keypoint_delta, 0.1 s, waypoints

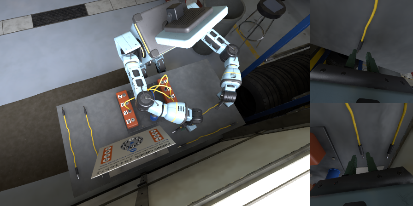R 242 1001 182, -21 97 -13, 53 0 -84, 28. L 567 1000 386, 30 93 22, -58 0 81, 29. Base. Camera 1071, 5 94 34, 100 -6 0

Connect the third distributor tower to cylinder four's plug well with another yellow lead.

R498505499500501500500501500 L503506500 B500500500
